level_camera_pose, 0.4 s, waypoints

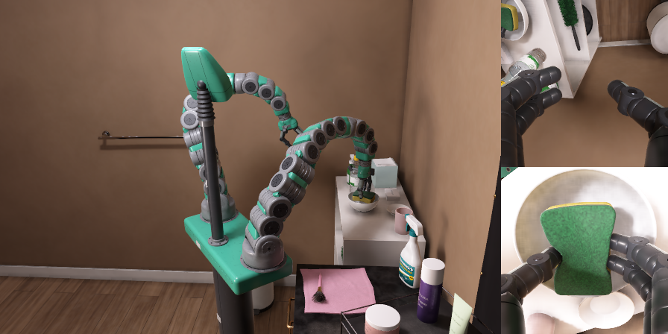R 491 946 1886, 0 100 0, 55 0 84, 42, tips 0 -30 146, 12 29 147, -12 28 147. L 176 710 1976, 32 94 12, -90 26 34, 44, tips 0 31 145, 12 -30 147, -12 -30 147. Camera 1095, -2 38 92, 100 6 0
R623737722500600500555500584042t500500500i500500500m500500500 L544678744532594512410526534044t500500500i500500500m500500500

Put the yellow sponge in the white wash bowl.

R623745721500600500555500584038t500501500i500500499m500501500 Lt500500501
